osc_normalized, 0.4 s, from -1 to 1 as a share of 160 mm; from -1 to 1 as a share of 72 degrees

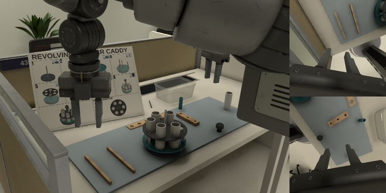R 450 -291 941, 0 0 -100, 93 -37 0, 46. L 450 270 956, 0 0 -100, -71 -71 0, 40. Base. Camera -40 581 1268, 64 -66 -39, -71 -70 3

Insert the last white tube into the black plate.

[-0.033, -0.579, -0.022, -0.001, 0.000, 0.100, 0.20, 0.000, 0.000, 0.000, 0.000, 0.000, 0.000, 0.28, 0.000, 0.000, 0.000]
